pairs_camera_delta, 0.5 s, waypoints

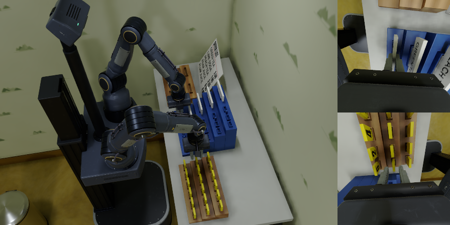R 125 195 1498, 8 65 76, -99 15 -2, 29. L 58 4 1709, 8 65 75, 99 -15 3, 7. Base. Camera 1370, -8 -65 -75

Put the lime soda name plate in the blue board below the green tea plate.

R: position x=+0 y=+0 z=+0 | L: position x=+1 y=+7 z=+8 rotation rx=+0.0 ry=+0.1 rz=-0.1 grip=-7 | base forward=+0 left=+0 turn_left=+0.0
